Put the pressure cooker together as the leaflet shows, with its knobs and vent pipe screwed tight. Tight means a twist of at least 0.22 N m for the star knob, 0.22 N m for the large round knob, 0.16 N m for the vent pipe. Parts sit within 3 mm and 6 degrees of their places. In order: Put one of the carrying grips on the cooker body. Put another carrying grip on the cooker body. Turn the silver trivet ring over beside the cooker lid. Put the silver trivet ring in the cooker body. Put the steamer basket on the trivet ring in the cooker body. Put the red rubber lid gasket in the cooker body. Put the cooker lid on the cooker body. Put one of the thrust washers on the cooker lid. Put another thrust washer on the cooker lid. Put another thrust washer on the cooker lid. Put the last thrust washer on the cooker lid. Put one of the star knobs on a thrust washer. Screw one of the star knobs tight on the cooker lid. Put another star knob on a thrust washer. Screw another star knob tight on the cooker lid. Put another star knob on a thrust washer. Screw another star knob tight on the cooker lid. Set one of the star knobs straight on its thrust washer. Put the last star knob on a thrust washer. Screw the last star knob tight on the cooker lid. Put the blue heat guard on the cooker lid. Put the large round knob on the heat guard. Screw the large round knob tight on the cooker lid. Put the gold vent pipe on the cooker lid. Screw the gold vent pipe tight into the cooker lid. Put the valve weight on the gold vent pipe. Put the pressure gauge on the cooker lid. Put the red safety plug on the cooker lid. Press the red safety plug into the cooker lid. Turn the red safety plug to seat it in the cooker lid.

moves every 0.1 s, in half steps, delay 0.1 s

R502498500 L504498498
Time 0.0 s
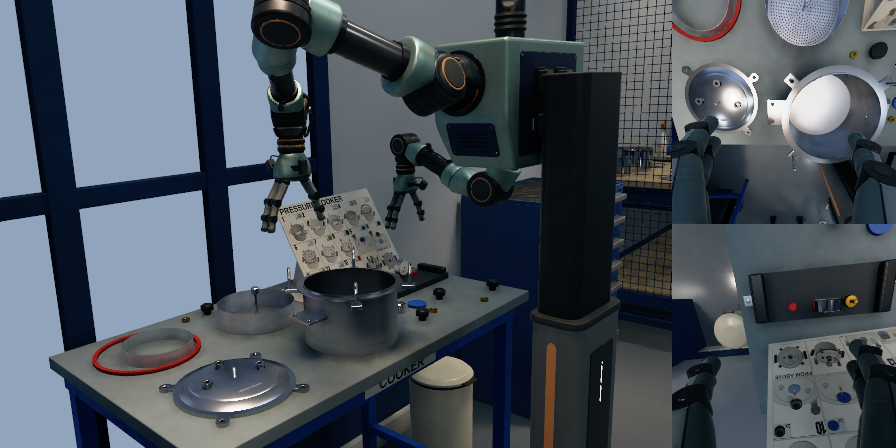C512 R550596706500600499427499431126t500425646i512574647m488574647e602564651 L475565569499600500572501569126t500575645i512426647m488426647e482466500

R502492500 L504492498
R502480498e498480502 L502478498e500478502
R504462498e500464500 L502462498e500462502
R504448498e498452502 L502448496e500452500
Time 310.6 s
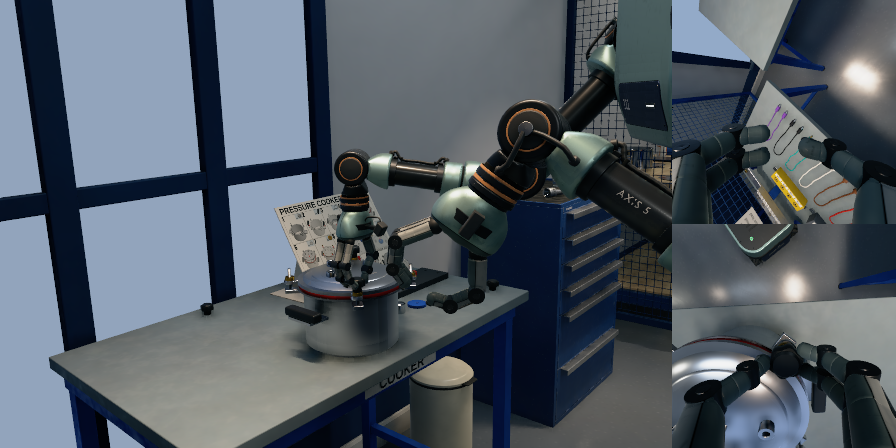C512 R508594549501600499429500429026t500478645i512521646m488522646e587540535 L524562425443581513579559482025t500522630i512480631m488480630e615551377

hold
Rt500520491i500484494m500485495
R502498500500502502500
R502498500500510502500
R502498500500516500500
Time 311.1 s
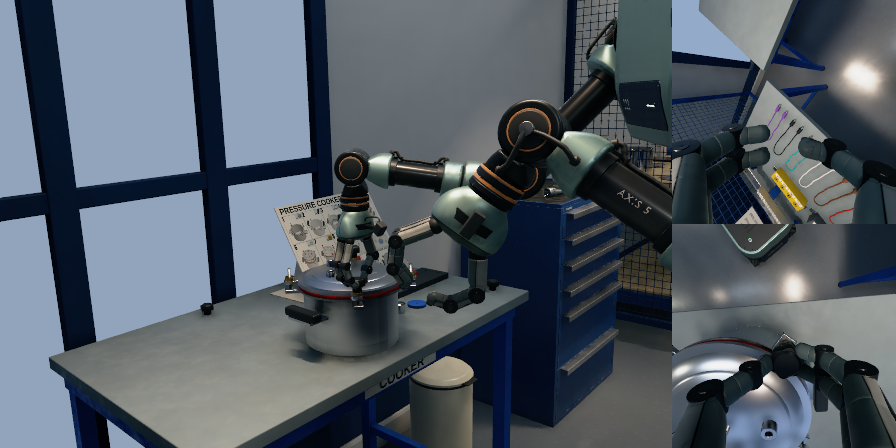C512 R508594549500600499428499431020t500482644i512519646m488519645e587540535 L524562425443581513579559482025t500522630i512480631m488480630e615551377

hold
R502498500500504500500
hold
hold
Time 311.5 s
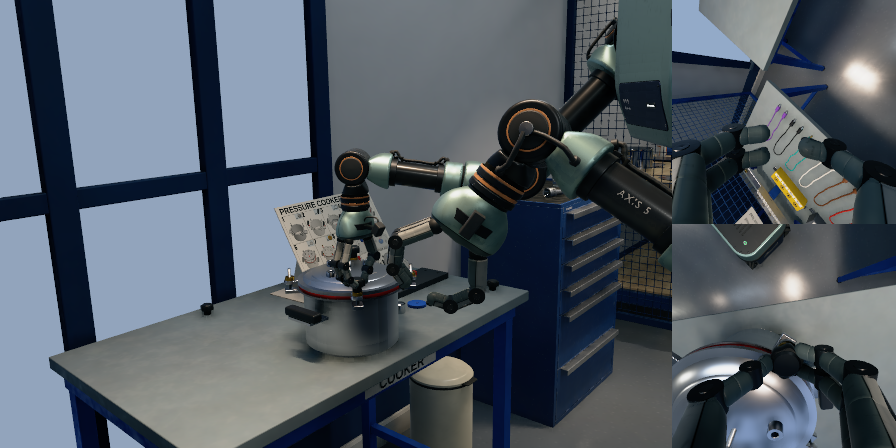C512 R508594549500600499423499436020t500482644i512518646m488519646e587540535 L524562425443581513579559482025t500522630i512480631m488480630e615551377

R502498500500510500500
R502498500500516500500
R502498500500512500500
Rt500521491i500484494
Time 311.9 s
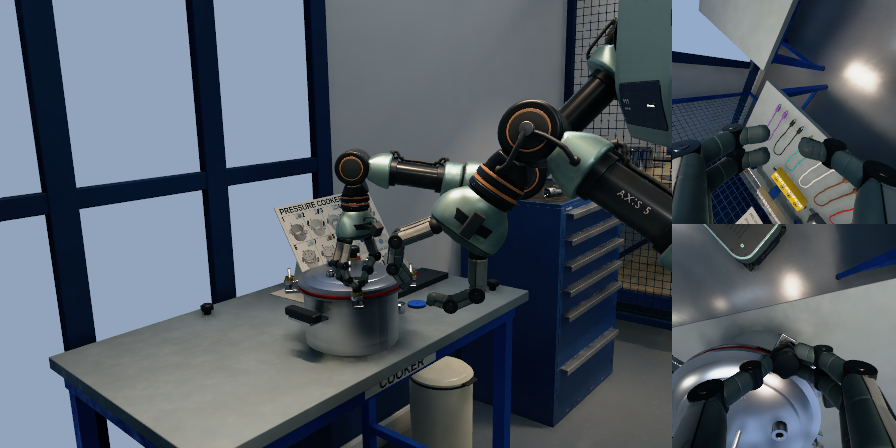C512 R508594549500600499419500441019t500482644i512518646m488519646e587540535 L524562425443581513579559482025t500522630i512480631m488480630e615551377

hold
hold
Rt500511496i500491497m500492497
Rt500499500i500501500m500501500
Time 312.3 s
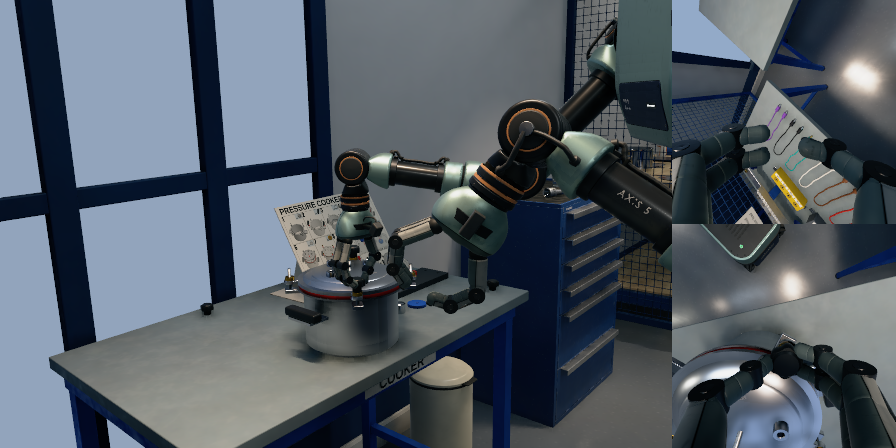C512 R508594549500600499419500442019t500482644i512518646m488519646e587540535 L524562425443581513579559482025t500522630i512480631m488480630e615551377

Rt500497500i500503500m500503500
Rt500497500i500504500m500503500
Rt500496500i500504500m500504500
Rt500490500i500511500m500510500
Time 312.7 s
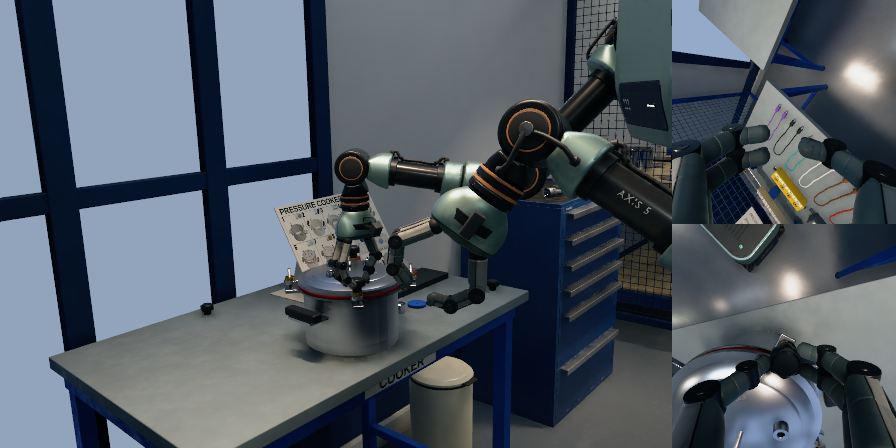C512 R508594549500600499419500442027t500478645i512522646m488522646e587540535 L524562425443581513579559482025t500522630i512480631m488480630e615551377

Rt500488500i500511500
Rt500493500i500508500m500506500
Ri500502500
hold
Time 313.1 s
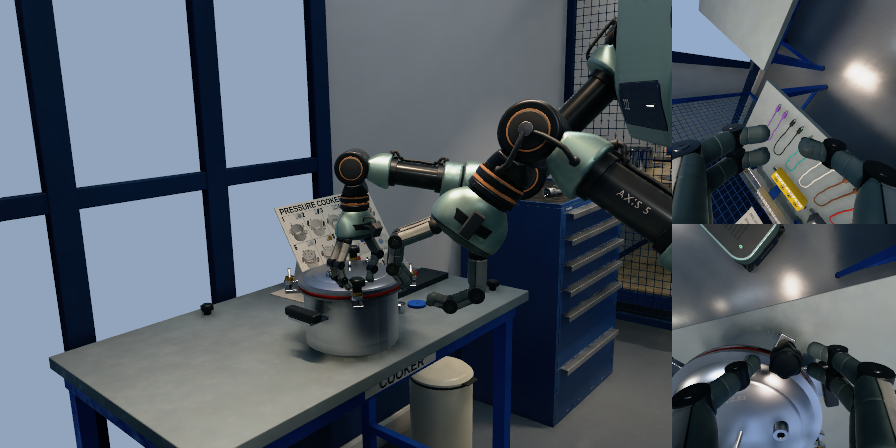C512 R508594549500600499418500442047t500467645i512532646m488531646e587540535 L524562425443581513579559482025t500522630i512480631m488480630e615551377

R502492500
R502480500
R502460502
R506442505
R518434520
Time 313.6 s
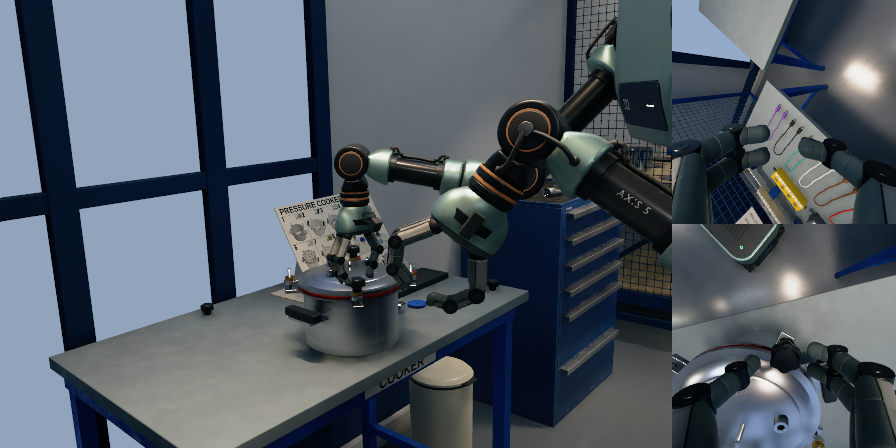C512 R508590549500600499418500442047t500467645i512532646m488531646e586540535 L524562425443581513579559482025t500522630i512480631m488480630e615551377

R542438546500504500500
R564460570496506504500
R579486585489508509500
R583508586491508507500
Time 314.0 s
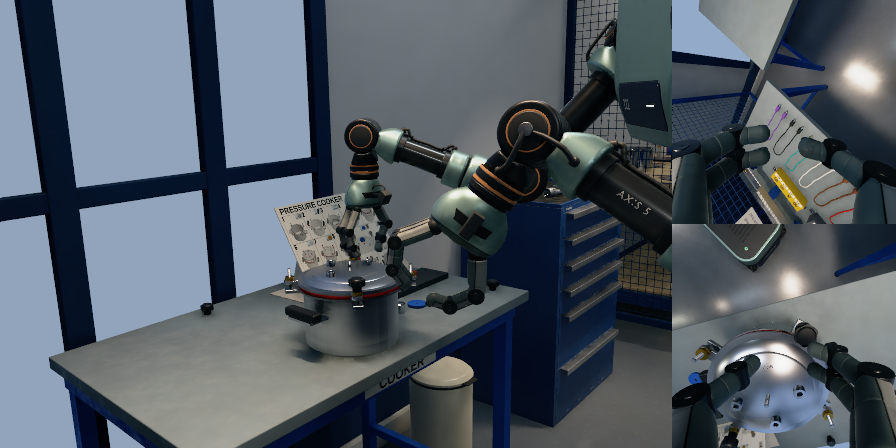C512 R515578557499600498417498444047t500467645i512532646m488531646e591543541 L524562425443581513579559482025t500522630i512480631m488480630e615551377

R583520586498510500500
R575524579505512492500
R573528581507512491500
R573530583507512493500
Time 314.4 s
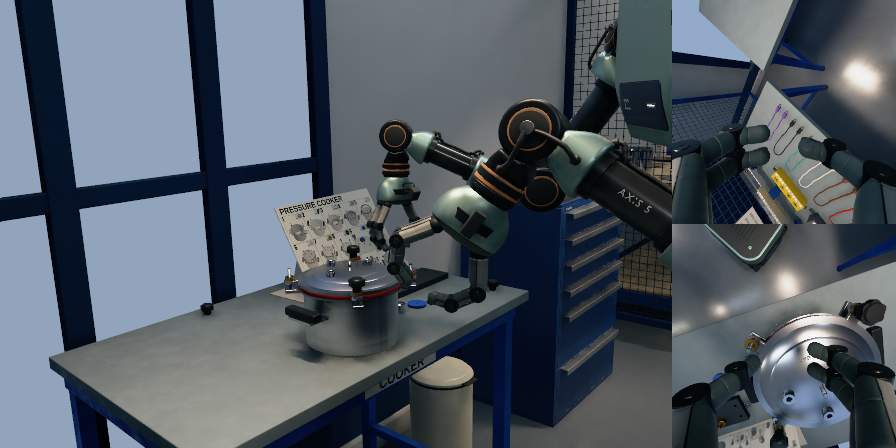C512 R532582574497600496413495450047t500467645i512532646m488531646e606549557 L524562426443581513579559482025t500522630i512480631m488480630e615551377

R573530583502512496500
R575528583500514500500
R577526583500514500500
R577526581500514500500
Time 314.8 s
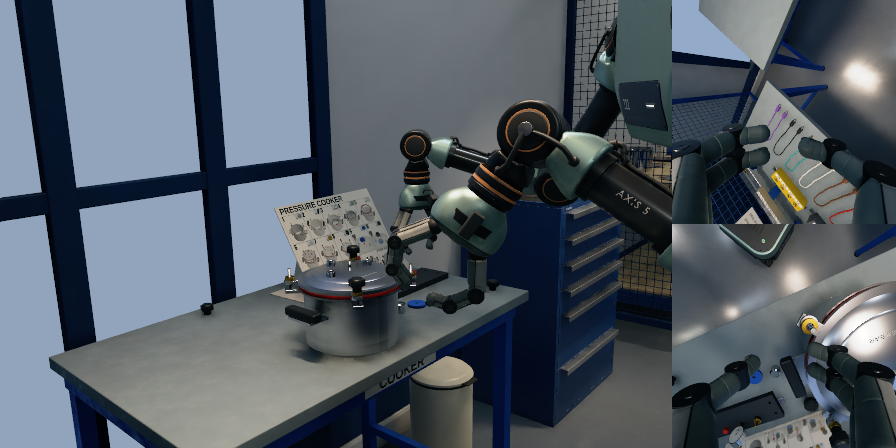C512 R547588592500600499409499458047t500467645i512532646m488531646e622548573 L524562425443581513579559482025t500522630i512480631m488480630e614551377

R577528577500512500500
R575528577500512500500
R573524577500510500500
R573524581500510500500
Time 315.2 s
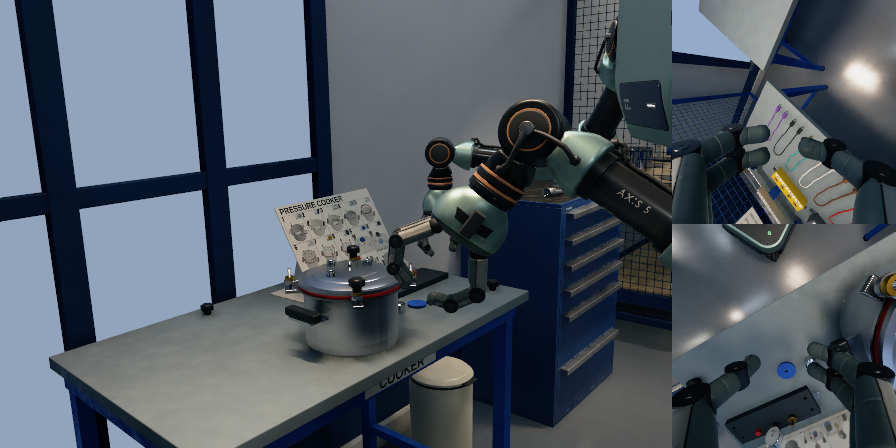C512 R563594609500600499406500467047t500467645i512532646m488531646e639539587 L524562426443581513579559482025t500522630i512480631m488480630e614551377

R575526579500510500500
R572526575
R562522566500504500500
R546516550502504500500
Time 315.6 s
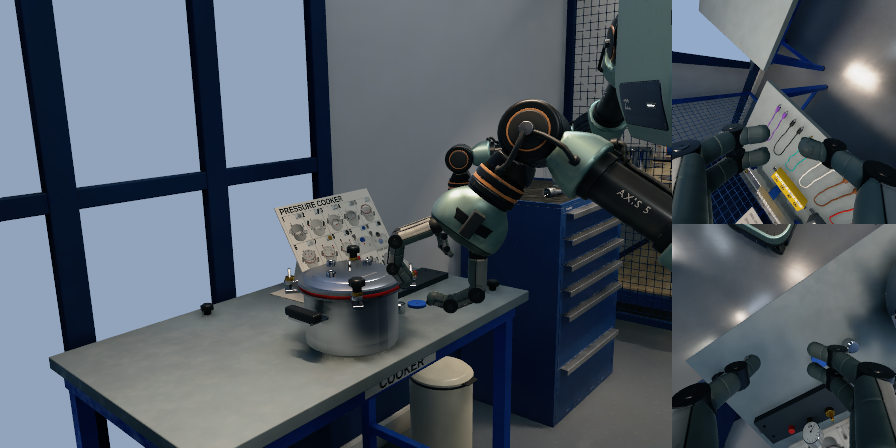C512 R578600626500600498404500473047t500467645i512532646m488531646e651527597 L524562426443581513579559482025t500522630i512480631m488480630e614551377

R533510535
R520504520
hold
hold
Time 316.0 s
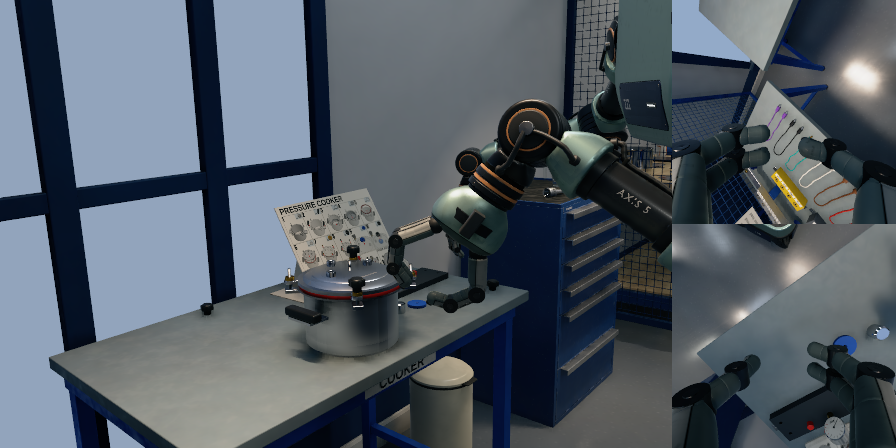C512 R585603634500600499403500475047t500467645i512532646m488531646e654523600 L524562426443581513579559482025t500522630i512480631m488480630e614552378

hold
hold
hold
R501498494
hold
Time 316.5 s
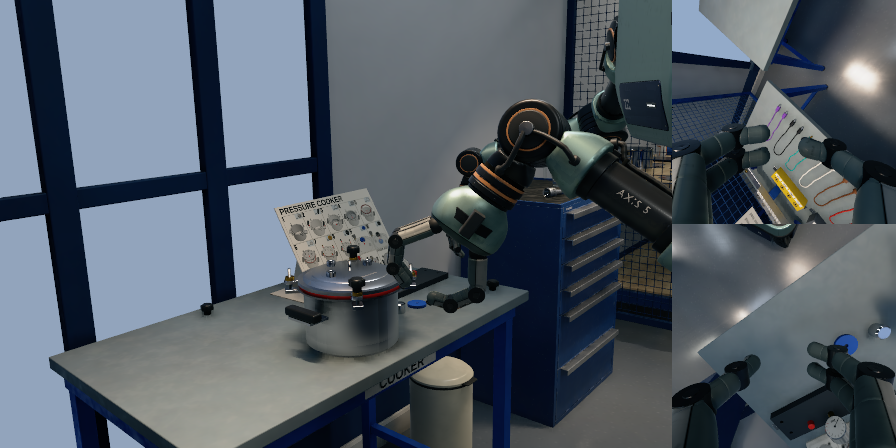C512 R586603634500600499403500475047t500467645i512532646m488531646e654523600 L524562426443581513579559482025t500522630i512480631m488480630e614552378

hold
R502498498
hold
B500499500
B497492500
B492479501
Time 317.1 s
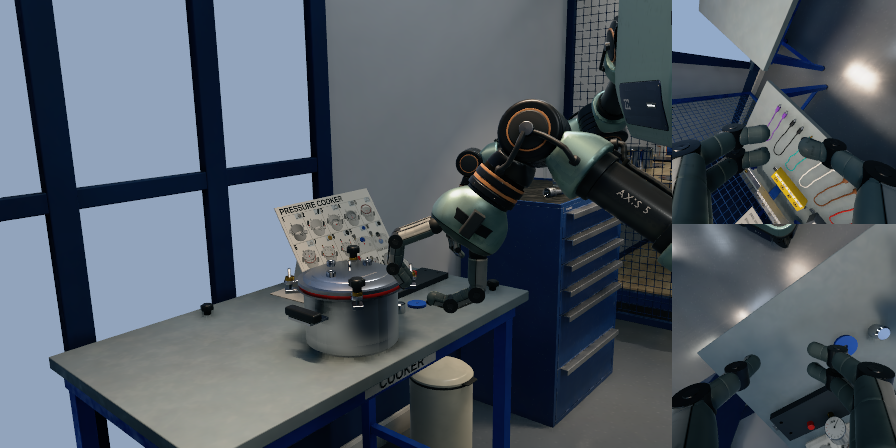C512 R586603634500600499403500475047t500467645i512532646m488531646e654523600 L524562426443581513579559482025t500522630i512480631m488480630e614552378

B486464502
R511504511498500502500 B482453502
R511506513 B480446502
B480446502
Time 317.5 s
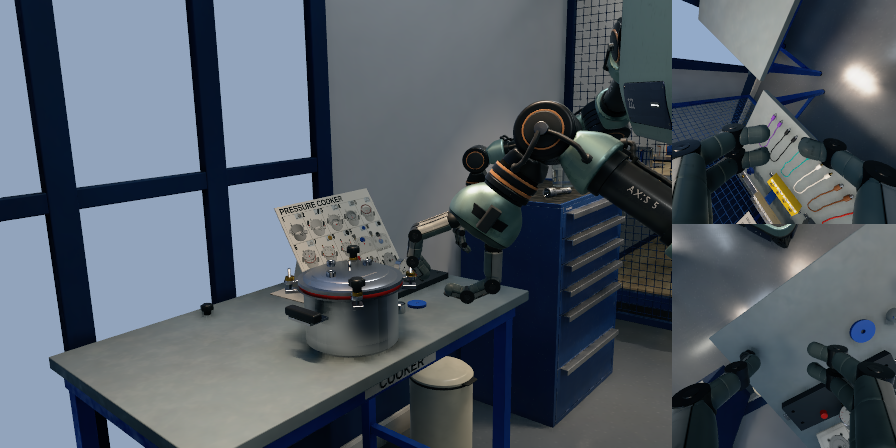C512 R594603647500600499403500474047t500467645i512532646m488531646e661522612 L533562438443581513579559483025t500522630i512480631m488480630e623552389

B481449502
B484457502
B489470501
B494484501
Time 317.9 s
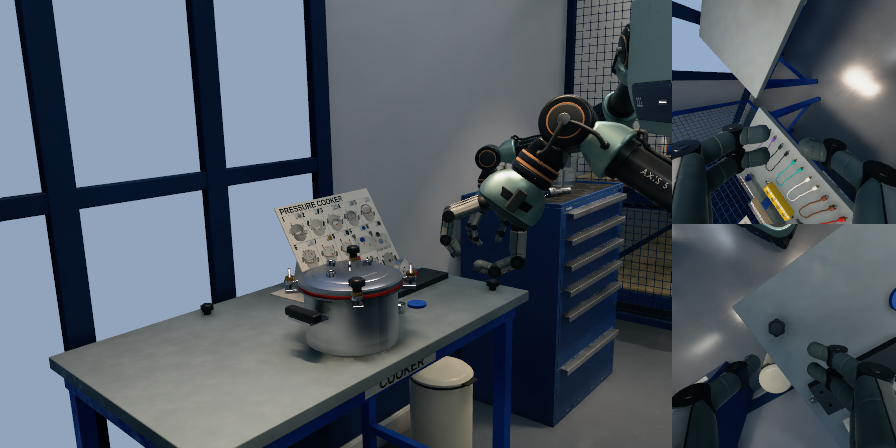C512 R605604667499600498403499474047t500467645i512532646m488531646e672523630 L546561458443581512579559483025t500522630i512480631m488480630e635551408

hold
hold
hold
R502498500
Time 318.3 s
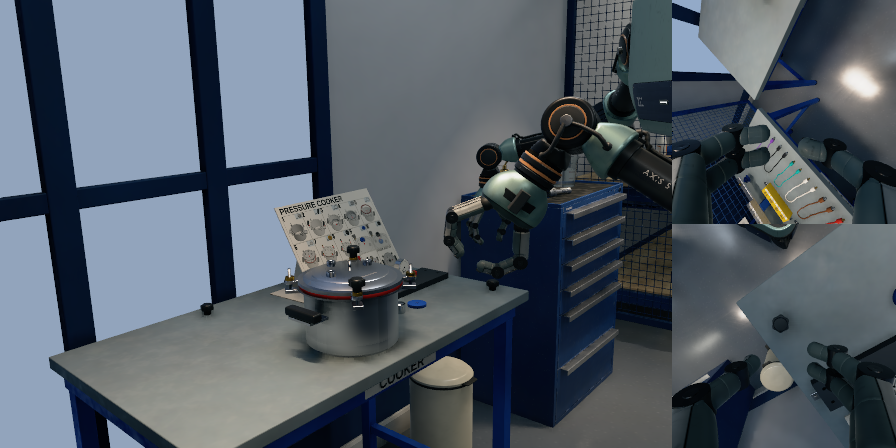C512 R605603667500600499404500474047t500467645i512532646m488531646e674523634 L546562458443581513579558483025t500522630i512480631m488480630e637551411

hold
hold
hold
hold
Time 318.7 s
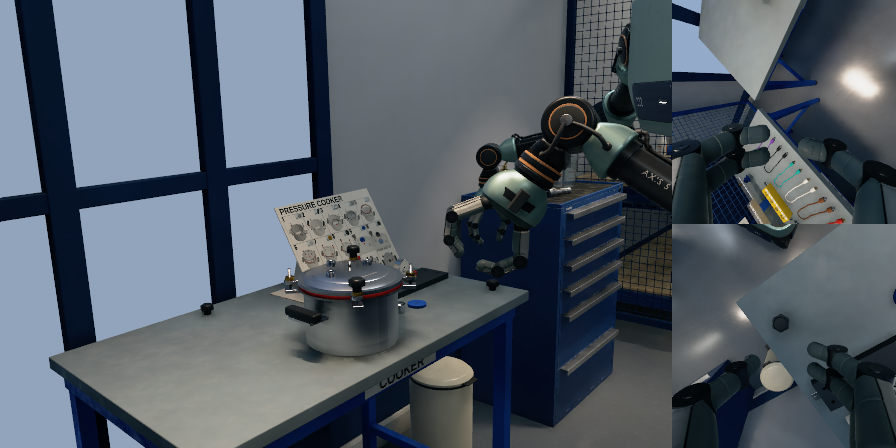C512 R606603668500600499404499474047t500467645i512532646m488531646e674523634 L547562459443581513579559483025t500522630i512480631m488480630e637552412

hold
hold
R502512498t500499500i500501500m500502500
R502530500
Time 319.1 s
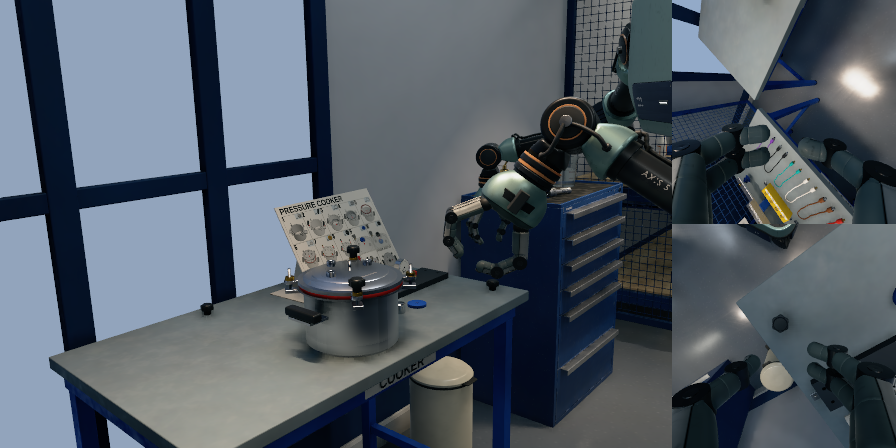C512 R605603668500600499404500474047t500467645i512532646m488531646e674523634 L546562458443581513579558483025t500522630i512480631m488480630e637552412

R500550500
R498560500
R496560498
R496552496
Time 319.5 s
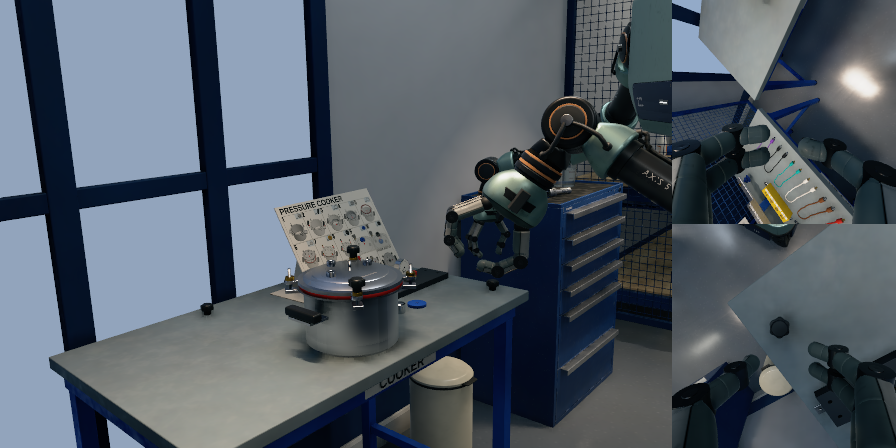C512 R605615668500600498404499474049t500466645i512532646m488533646e670531629 L546562459443581513579559483025t500522630i512480631m488480630e637552412

R498538496
R500524496
R502512498
hold
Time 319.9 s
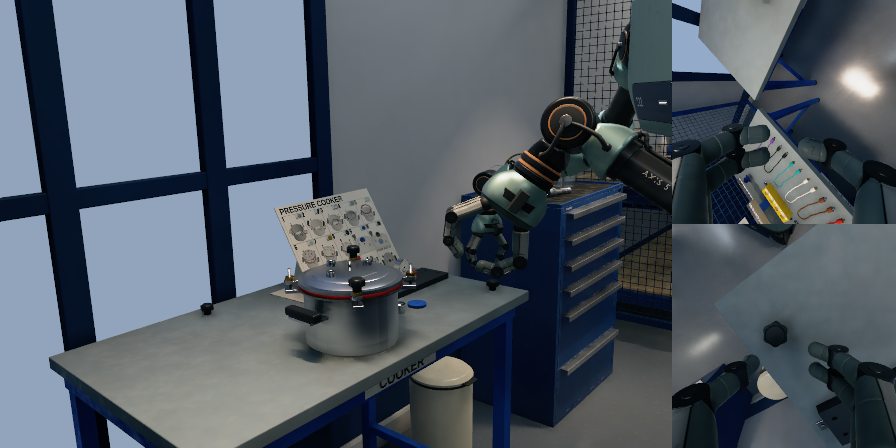C512 R604622668500600499404499474049t500466645i512532646m488533646e666536625 L546562459443581513579559483025t500522630i512480631m488480630e637552412

R502498498
hold
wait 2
R502496500
R502496502
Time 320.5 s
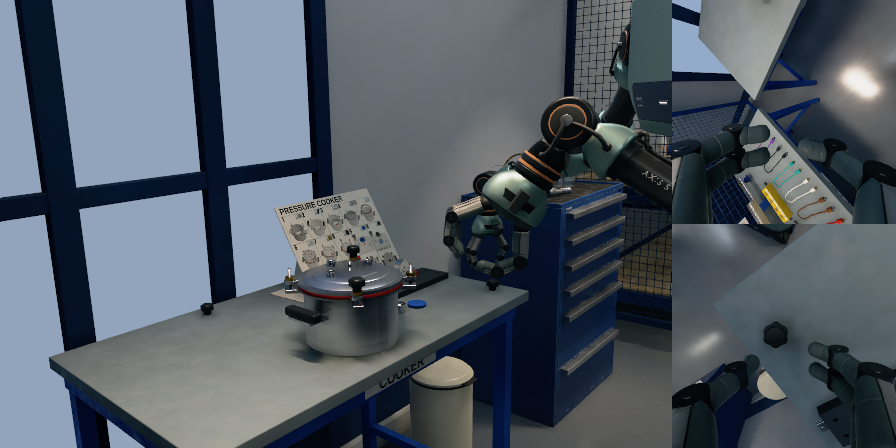C512 R604623668500600499404499474049t500466645i512532646m488533646e666537625 L546562459443581513579559483025t500522630i512480631m488480630e637552412

hold
hold
hold
R511512491
R520526484
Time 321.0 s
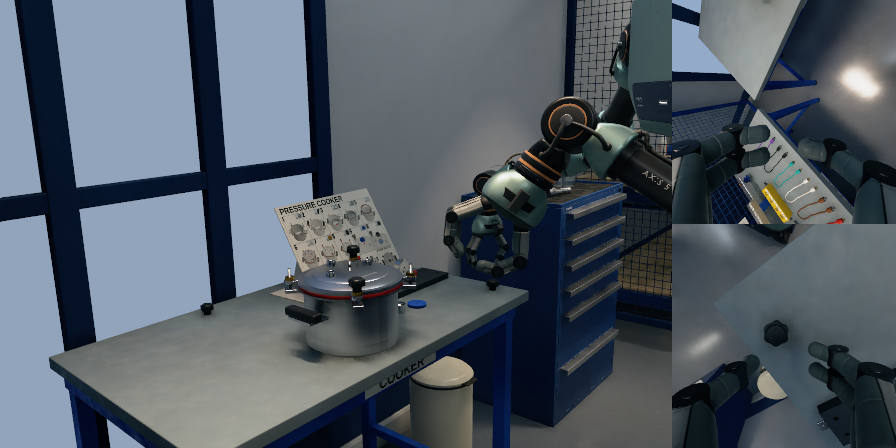C512 R604623668500600499404500474049t500466645i512532646m488533646e666536625 L546562459443581513579559483025t500522630i512480631m488480630e637552412

R522542484m500500501
R517550487500498502500
R509544491
R502528496500500500500
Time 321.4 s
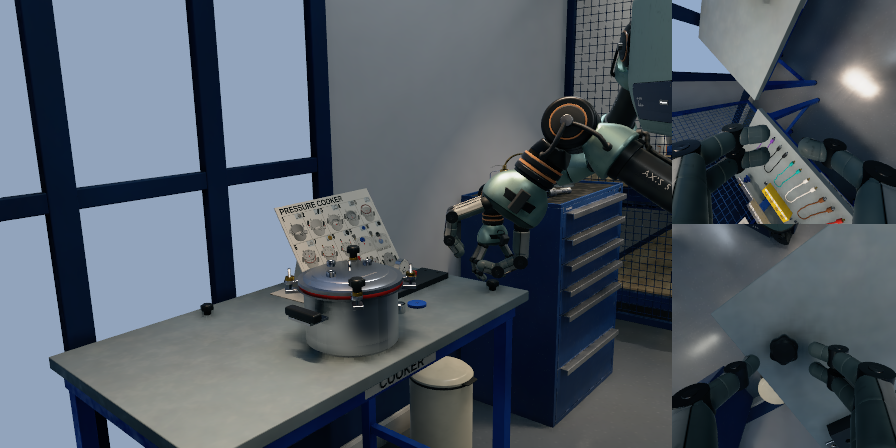C512 R608631665499600498404499473049t500466645i512532646m488533647e666539622 L546562459443581513579559483025t500522630i512480631m488480630e637552412

R500514498
hold
hold
hold
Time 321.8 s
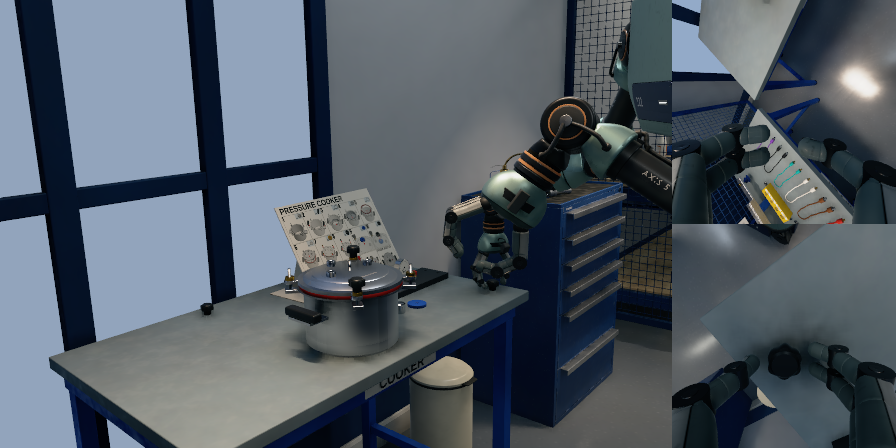C512 R608635665500600498404499473049t500466645i512532646m488533647e664541620 L546562459443581513579558483025t500522630i512480631m488480630e637552412

Rt500503501i500496501m500495500
Rt500511501i500489501m500488500
Rt500512500i500488500m500487500
Rt500513500i500487500m500487500
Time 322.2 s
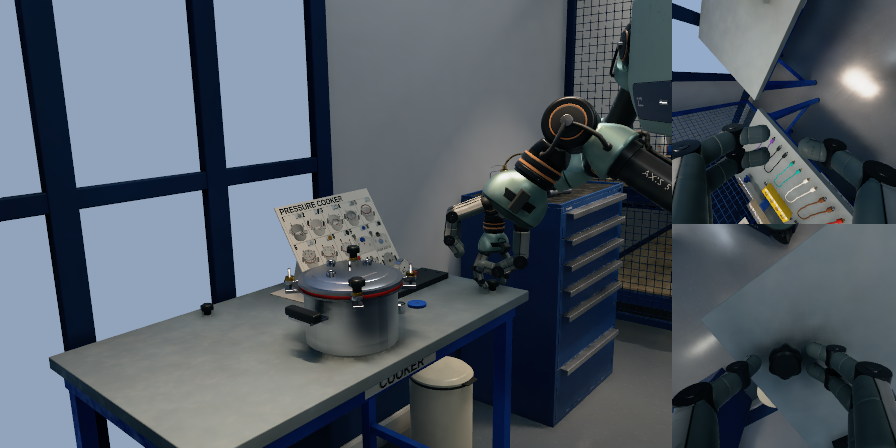C512 R608635665500600498404499473041t500470646i512529647m488529647e664541620 L546562459443581513579559483025t500522630i512480631m488480630e637552412

Rt500505499i500496499m500496499
Rt500510496i500493497m500494497
Rt500516493i500489495m500490495
Ri500487496m500488496
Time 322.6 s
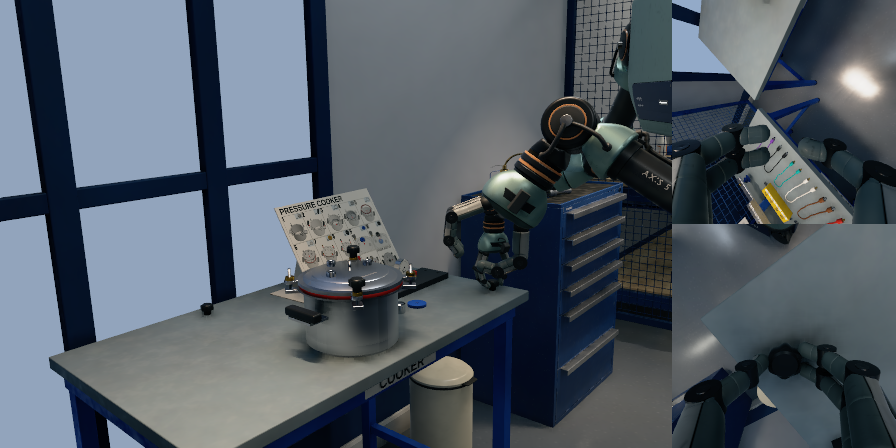C512 R608635665500600498404499473028t500477646i512522647m488522647e664541620 L546562459443581513579559483025t500522630i512480631m488480630e637552412

R502496498t500516494i500486496m500487496
R500484496
R499470494
R490460481500496500500
